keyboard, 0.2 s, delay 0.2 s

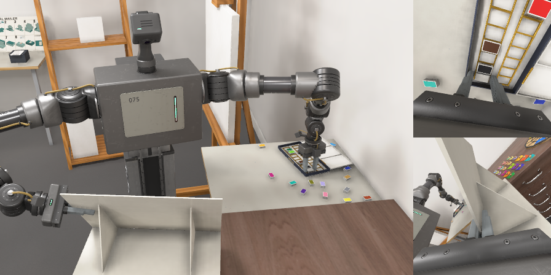R -332 733 826, 96 27 11, -4 50 -87, 3. L 458 972 1371, 3 100 -7, 94 0 34, 38. Base. Camera 1798, 0 51 86, 100 0 0

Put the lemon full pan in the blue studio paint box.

R> x3 L> d22 r9 s39 i1 e2
